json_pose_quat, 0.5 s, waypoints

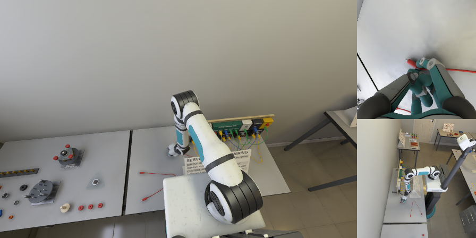R 494 169 818, 39 31 -87, -92 3 -40, 22, tips 0 33 88, 12 -4 147, -8 -8 125, -8 10 146, 18 4 102. Base. Camera 16 177 1874, 59 -9 -80, -14 -99 0
{"arm": {"position": [0.494, 0.169, 0.818], "rotation": [0.255, -0.694, 0.672, -0.033], "gripper": 0.022, "thumb": [0.000, 0.033, 0.088], "index": [0.012, -0.004, 0.147], "middle": [-0.008, -0.008, 0.125], "ring": [-0.008, 0.010, 0.146], "little": [0.018, 0.004, 0.102]}, "base": [0.000, 0.000, 0.000]}

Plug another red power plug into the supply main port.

{"arm": {"position": [0.495, 0.168, 0.817], "rotation": [0.257, -0.697, 0.668, -0.035], "gripper": 0.026, "thumb": [0.000, 0.028, 0.100], "index": [0.011, -0.004, 0.147], "middle": [-0.013, -0.018, 0.110], "ring": [-0.007, 0.010, 0.146], "little": [0.020, 0.006, 0.093]}}
